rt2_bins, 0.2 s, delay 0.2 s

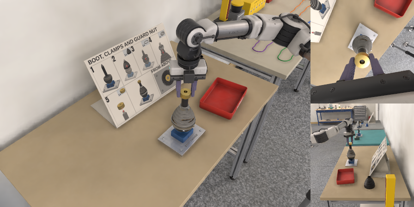R 772 -77 1074, 0 0 -100, -97 -25 0, 37. Base. Camera 722 601 1674, 16 -70 -69, -98 -21 -2

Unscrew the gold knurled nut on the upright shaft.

0 128 128 128 128 128 213 192 128 128 128
